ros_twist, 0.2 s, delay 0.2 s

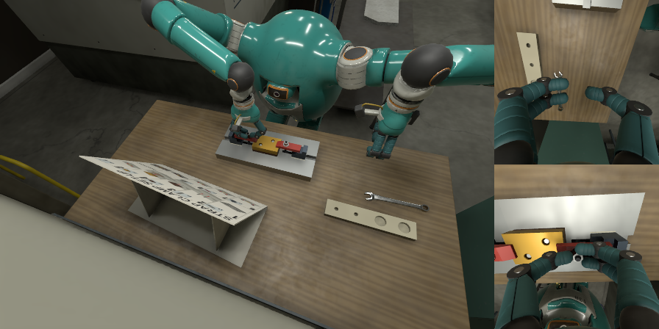R 396 6 73, 0 0 -100, 20 -98 0, 6, tips 0 -13 129, 12 6 129, -12 14 131. L 339 369 161, 1 0 -100, -98 -20 0, 22, tips 0 20 130, 12 -18 130, -12 -19 130. Base. Camera 793 299 660, -42 -34 -84, -51 86 -9

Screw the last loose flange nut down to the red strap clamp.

right_twist: {linear: {x: 0.000, y: 0.000, z: 0.000}, angular: {x: 0.00, y: 0.00, z: 0.00}}
right_gripper: {position: 0.024}
right_thumb: {thumb_x: 0.000, thumb_y: -0.019, thumb_z: 0.000}
right_index: {index_x: 0.000, index_y: 0.059, index_z: 0.005}
right_middle: {middle_x: 0.000, middle_y: -0.001, middle_z: 0.000}
left_twist: {linear: {x: 0.000, y: 0.000, z: 0.000}, angular: {x: 0.00, y: 0.00, z: 0.00}}
left_gripper: {position: 0.022}
left_thumb: {thumb_x: 0.000, thumb_y: 0.000, thumb_z: 0.000}
left_index: {index_x: 0.000, index_y: 0.000, index_z: 0.000}
left_middle: {middle_x: 0.000, middle_y: 0.000, middle_z: 0.000}
cmd_vel: {linear: {x: 0.000, y: 0.000}, angular: {z: 0.00}}
